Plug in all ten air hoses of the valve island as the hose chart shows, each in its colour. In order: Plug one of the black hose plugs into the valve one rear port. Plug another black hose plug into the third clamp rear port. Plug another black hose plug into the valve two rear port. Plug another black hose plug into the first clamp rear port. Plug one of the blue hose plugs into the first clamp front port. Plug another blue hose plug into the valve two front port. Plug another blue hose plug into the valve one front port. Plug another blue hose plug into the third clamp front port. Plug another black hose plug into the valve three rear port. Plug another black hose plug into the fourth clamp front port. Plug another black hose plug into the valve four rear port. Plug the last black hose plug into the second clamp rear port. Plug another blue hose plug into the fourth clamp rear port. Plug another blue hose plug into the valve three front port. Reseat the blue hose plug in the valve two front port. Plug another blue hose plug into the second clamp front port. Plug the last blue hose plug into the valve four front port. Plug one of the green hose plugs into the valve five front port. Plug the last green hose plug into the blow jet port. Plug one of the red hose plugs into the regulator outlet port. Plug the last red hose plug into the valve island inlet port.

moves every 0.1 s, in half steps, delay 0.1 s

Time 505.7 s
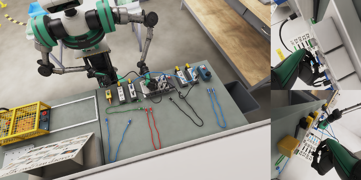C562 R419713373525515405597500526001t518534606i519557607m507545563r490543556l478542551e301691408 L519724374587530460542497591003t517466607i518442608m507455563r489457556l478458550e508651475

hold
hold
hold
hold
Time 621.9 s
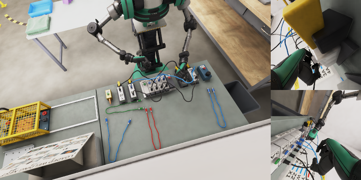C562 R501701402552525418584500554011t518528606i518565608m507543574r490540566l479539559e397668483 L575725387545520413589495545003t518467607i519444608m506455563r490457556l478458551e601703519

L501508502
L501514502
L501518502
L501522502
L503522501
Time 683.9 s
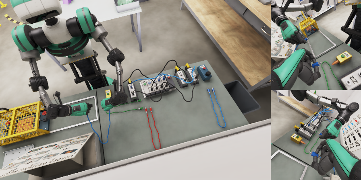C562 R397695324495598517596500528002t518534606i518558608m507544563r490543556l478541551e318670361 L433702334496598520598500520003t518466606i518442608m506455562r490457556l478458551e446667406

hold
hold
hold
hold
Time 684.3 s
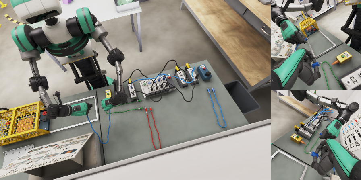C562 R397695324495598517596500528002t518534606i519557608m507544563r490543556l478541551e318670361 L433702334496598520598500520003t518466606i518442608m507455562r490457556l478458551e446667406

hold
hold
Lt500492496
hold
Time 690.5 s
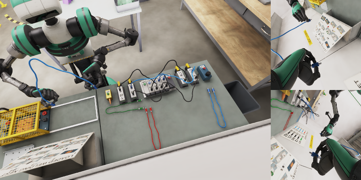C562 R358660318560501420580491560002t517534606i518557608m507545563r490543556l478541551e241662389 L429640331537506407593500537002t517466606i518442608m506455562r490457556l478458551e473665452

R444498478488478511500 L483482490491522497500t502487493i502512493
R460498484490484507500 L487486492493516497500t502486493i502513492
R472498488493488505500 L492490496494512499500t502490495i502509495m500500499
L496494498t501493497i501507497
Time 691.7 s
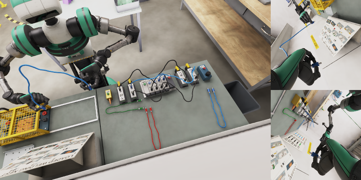C562 R349660315570500429571500570002t517534606i518557608m507545563r490543556l478541551e240659390 L426636329525500403597500525002t518466606i518442608m506455563r490457556l478458551e475660452

hold
hold
hold
hold
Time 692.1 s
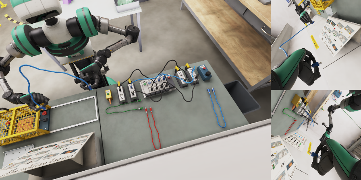C562 R349660315570500429571500570002t517534606i518557608m507545563r490543556l478541551e240659390 L426636329525500403597500525002t518466606i518442608m506455563r490457556l478458551e475660452

hold
hold
hold
hold
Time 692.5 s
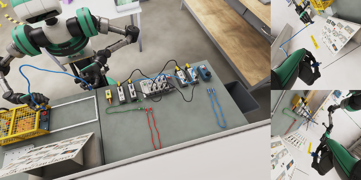C562 R349660315570500429571500570002t517534606i518557608m507545563r490543556l478541551e240659390 L426636329525500403597500525002t518466606i518442608m506455563r490457556l478458551e475660452

hold
hold
hold
hold
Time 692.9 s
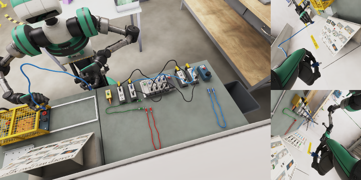C562 R349660315570500429571500570002t517534606i518557608m507545563r490543556l478541551e240659390 L426636329525500403597500525002t518466606i518442608m506455563r490457556l478458551e475660452

Lt500494497i501508495
hold
hold
hold
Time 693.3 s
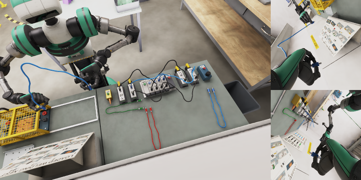C562 R349660315570500429571500570002t517534606i518557608m507545563r490543556l478541551e240659390 L426636329525500403597500525002t518466606i518442608m506455563r490457556l478458551e475660452

hold
Rt501515492i503485489
hold
hold
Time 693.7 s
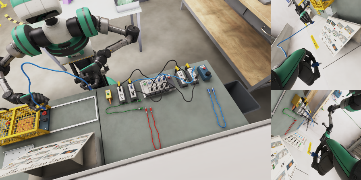C562 R349660315570500429571500570002t517534606i519557608m507545563r490543556l478541551e240659390 L426636329525500403597500525002t518466606i518442608m506455563r490457556l478458551e475660452

B500501501
B500507508
B500517520
Lt501493497i502508496 B500529533
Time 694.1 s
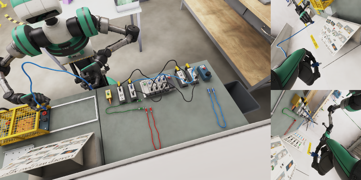C562 R353660315572500431569500572002t517534606i520557608m507545563r490543556l478541551e244659389 L430636331527500404596499527002t518466606i518442608m506455563r490457556l478458551e477660456

B499539544
B498548553
B497554561
B497558565
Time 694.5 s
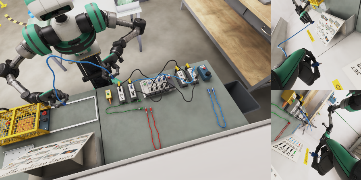C562 R385660322580500440560500580002t517534606i520557608m507545563r490543556l478541551e261659383 L458637347538500408592500538002t518466606i519442608m506455563r489457556l478458551e487660472

B497559567
B497558566
B498554563
Rt502515492i502485489 B498549556
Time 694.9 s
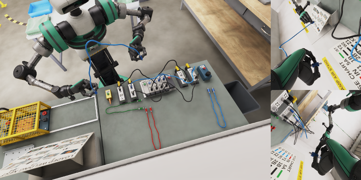C562 R433660342590500457543500590002t517534606i520557608m507545563r490543556l478541551e304659376 L501637382556500417583500556002t518466606i519442608m506455563r489457556l478458551e504659514

B499541546
B499531535
B500519523
hold
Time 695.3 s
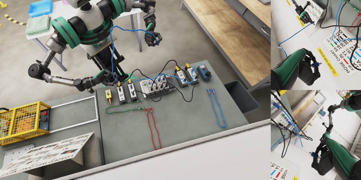C562 R457660357594500467533501594002t517534606i519557608m507545563r490543556l478541551e324659376 L519637403565500424576500565002t518466606i519442608m506455563r489457556l478458551e509659534

hold
hold
hold
hold
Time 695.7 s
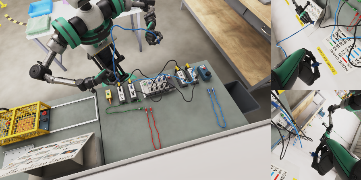C562 R456660356594500467533500594002t517534606i519557608m507545563r490543556l478541551e325659376 L518636402565500424576499565002t518466606i519442608m506455563r489457556l478458551e509660535

hold
hold
hold
hold
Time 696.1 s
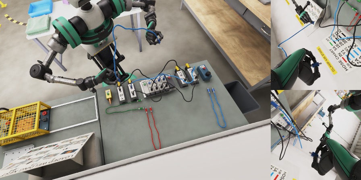C562 R457660356594500467533500594002t517534606i519557608m507545563r490543556l478541551e325659376 L519636403565500424576500565002t518466606i519442608m506455563r489457556l478458551e509660535

hold
hold
hold
hold
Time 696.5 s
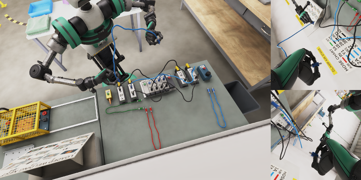C562 R456660356594500467533500594002t517534606i519557608m507545563r490543556l478541551e325659376 L519636403565500424576500565002t518466606i519442608m506455563r489457556l478458551e509660535

hold
hold
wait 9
Rt503515492i503485490
hold
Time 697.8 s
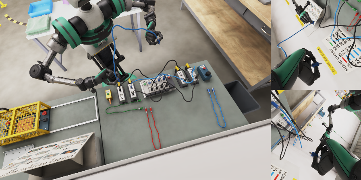C562 R456660356594500467533500594002t517534606i519557608m507545563r490543556l478541551e325659376 L519636403565500424576500565002t518466606i519442608m506455563r489457556l478458551e509660535

hold
hold
hold
hold
hold
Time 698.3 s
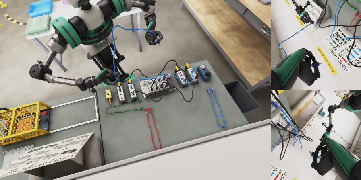C562 R456660356594500467533500594001t518534606i519557608m507545563r490543556l478541551e325659376 L519636403565500424576500565002t518466606i519442608m506455563r489457556l478458551e509660535

hold
hold
hold
hold
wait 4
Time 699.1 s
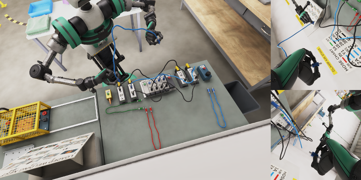C562 R456660356594500467533500594001t518535606i519557608m507545563r490543556l478541551e325659376 L519636403565500424576500565002t518466606i519442608m506455563r489457556l478458551e509660535

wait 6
R492504496501494504500 L495516503505500504500
R482510491501488509500 L490534507508498509500
R471520486504482512500 L484556509515496514500
R467528484504478517500 L480570509517496517500
R467534484505474518500 L480580506519496516500
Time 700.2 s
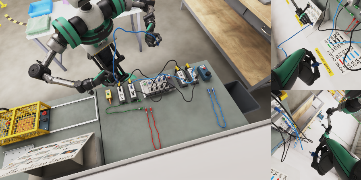C562 R452663355597506476524501597001t518535606i519557608m507545563r490543556l478541551e325657375 L517645404566510425575500566002t518466606i519442608m506455563r489457556l478458551e507661536

R471538483504474519500 L484582501519494516500
R476550487503476518500 L488582496515496514500
R478560489501478516500 L489582495514496513500
R480566492502478513500 L491584497511498509500
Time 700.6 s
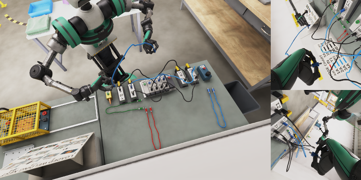C562 R447672352598519493507501600001t518535606i519557608m507545563r490543556l478541551e329659373 L514662405566525429573500568002t517466606i519442608m506455563r489457556l478458551e505667536

R482568495501480512500 L489582498511498509500
R486570497500482510500 L491584497510498510500
R488570501500484510500 L491582494510496510500
R494570502498486508500 L492584491
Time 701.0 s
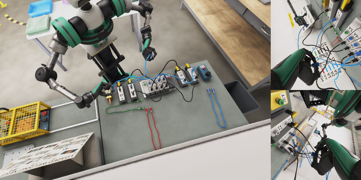C562 R443686352596526506493500600001t519535606i519557608m507545563r490543556l478541551e335665373 L512679404565534432572500570002t517466606i519442608m506455563r489457556l478458551e502673535

R499572506499490506500 L492586489504496502500
R504574509499492503500 L495584482499496498500
R508572511501494502500 L497580475
R511564512500496500500 L501572473498498497500
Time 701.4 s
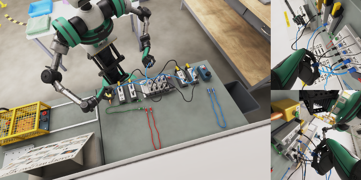C562 R443701353595529514486500599001t519535606i519557608m507545563r490543556l478541551e340671373 L510696401567536435570500571002t517466606i519442608m506455563r489457556l478458551e496682532

R511552512500496500500 L502560474499498498500
R510538510 L501544480499498498500t501492496i501509495
R508524509 L503528486t501493497i501509496
R505512504498500501500 L501514494
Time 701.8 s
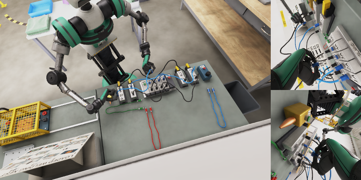C562 R445711356594529516483500599001t519535606i519557608m507545563r490543556l478541551e344675374 L511708396568535435569500572002t517466606i519442608m506455563r489457556l478458551e493688528

R501504502
hold
hold
hold
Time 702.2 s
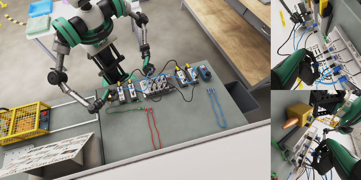C562 R446712356594529516483500599001t519535606i519557608m507545563r490543556l478541551e344675374 L511709396568535435569500572002t517466606i520442609m506455563r489457556l478458551e493688527

hold
hold
L503500501
hold
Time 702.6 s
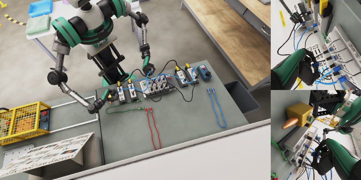C562 R446712356594529516483500599001t519535606i519557608m507545563r490543556l478541551e344675374 L511709396568535435569500572002t517466606i520442609m506455563r489457556l478458551e493688527

hold
hold
hold
L500498500498498501500
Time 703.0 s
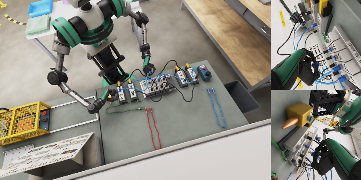C562 R446712356594529516483500599001t519535606i519557608m507545563r490543556l478541551e344675374 L511709396568535435569500572002t517466606i520442609m506455563r489457556l478458551e493687527

hold
hold
hold
hold
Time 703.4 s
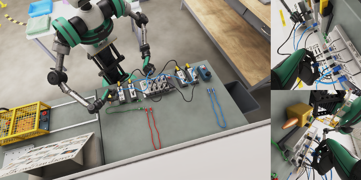C562 R446712356594529516483500599001t519535606i519557608m507545563r490543556l478541551e344675374 L511709396568535436568501573002t517466606i520442609m506455563r489457556l478458551e492688527

hold
hold
hold
hold
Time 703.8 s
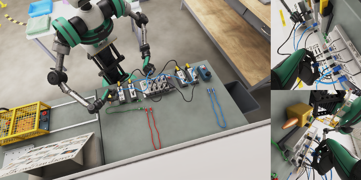C562 R446712356594529516483500599001t519535606i519557608m507545563r490543556l478541551e344675374 L512709396568535436568501573002t517466606i520442609m506455563r489457556l478458551e492688527

hold
hold
hold
hold
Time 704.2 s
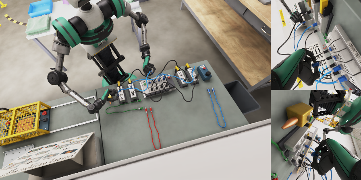C562 R446712356594529516483500599001t519535606i519557608m507545563r490543556l478541551e344675374 L512709396568535436568501573002t517466606i520442609m506455563r489457556l478458551e492688527

hold
hold
hold
hold
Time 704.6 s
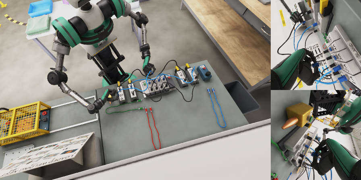C562 R446712356594529516483500599001t519535606i519557608m507545563r490543556l478541551e344675374 L512709396568535436568501573002t517466606i520442609m506455563r489457556l478458551e492688527

hold
hold
hold
hold
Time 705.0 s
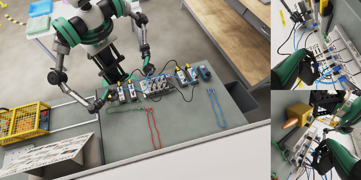C562 R446712356594529516483500599001t519535606i519557608m507545563r490543556l478541551e344675374 L512709396568535436568501573002t517466606i520442609m506455563r489457556l478458551e492688527

hold
Rt501514493i503485489
hold
R501504502
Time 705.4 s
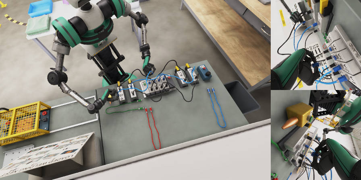C562 R446712356594529516483500599001t519534606i519557608m507545563r490543556l478541551e344675374 L512709396568535436568501573002t517466606i520442609m506455563r489457556l478458551e492688527

R502508503501500497500
R504512502
R504512502501500497500
R504510502501500497500
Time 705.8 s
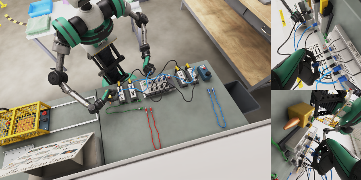C562 R446714356595528516483500599001t519534606i519557608m507545563r490543556l478541551e345676375 L512709396568535436568501573002t517466606i520442609m506455563r489457556l478458551e492688527

R502512503501500497500
R504510502501500497500
R504512502
R504510502501500497500
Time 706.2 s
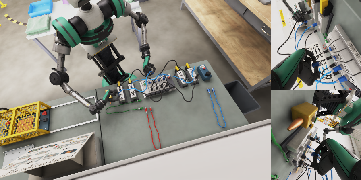C562 R447716357595526516483500599001t519534606i519557608m507545563r490543556l478541551e346677375 L511709396568535436568501573002t517466606i520442609m506455563r489457556l478458551e492688527

R504512502
R504510502501500497500
R504510502501500497500
R501508502
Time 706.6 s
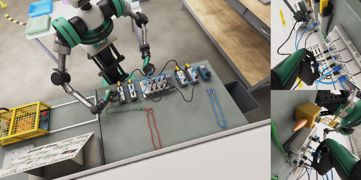C562 R448718357596525516483500599001t519534606i519557608m507545563r490543556l478541551e348679376 L512709396568535436568501573002t517466606i520442609m506455563r489457556l478458551e492688527

hold
hold
hold
hold
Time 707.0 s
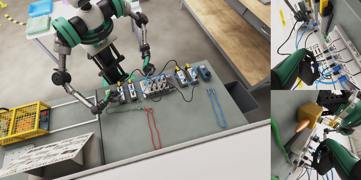C562 R448719357596524516483500599001t519534606i519557608m507545563r490543556l478541551e348679376 L512709396568535436568501573002t517466606i520442609m506455563r489457556l478458551e492688527

hold
hold
hold
hold
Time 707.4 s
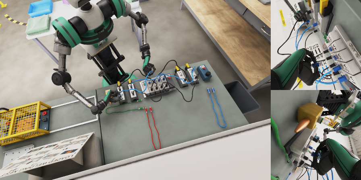C562 R448719357596524516483500599001t519534606i519557608m507545563r490543556l478541551e348679376 L512709396568535436568501573002t517466606i520442609m506455563r489457556l478458551e492688527

hold
Lt503493498i501509494
hold
hold
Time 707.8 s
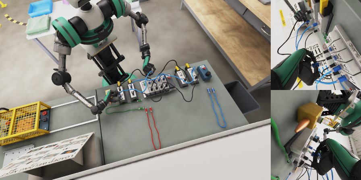C562 R448719357596524516483500599001t519534606i519557608m507545563r490543556l478541551e348679376 L512709396568535436568501573002t518466606i520443608m506455563r489457556l478458551e492688527

hold
hold
hold
hold
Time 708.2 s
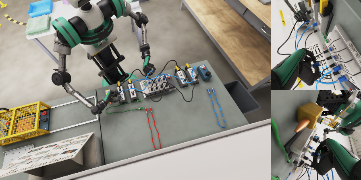C562 R448719357596524516483500599001t519534606i519557608m507545563r490543556l478541551e348679376 L512709396568535436568501573003t519467607i520443608m506455563r489457556l478458551e492688527

Lt500491496i500508496
hold
hold
hold
